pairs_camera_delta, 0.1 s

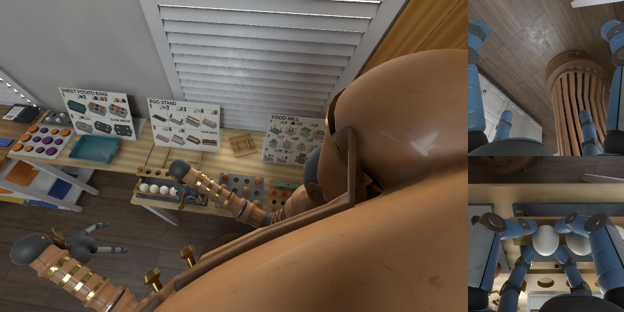R -206 194 934, 0 50 86, -61 -69 40, 46, tips 0 -33 179, 33 -1 178, -1 33 178, -32 -1 178. L -571 404 758, 0 50 86, -7 -86 50, 195, tips 0 110 179, 110 0 179, 0 -110 179, -110 0 179. Base. Camera 990, 0 -50 -86

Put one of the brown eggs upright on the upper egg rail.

R: position x=+0 y=-4 z=-7 grip=+4 thumb thumb_x=+0 thumb_y=-2 thumb_z=+0 index index_x=+1 index_y=+0 index_z=+0 middle middle_x=+0 middle_y=+2 middle_z=+0 ring ring_x=-2 ring_y=+0 ring_z=+0 | L: position x=+0 y=+0 z=+0 | base forward=+0 left=+0 turn_left=+0.0
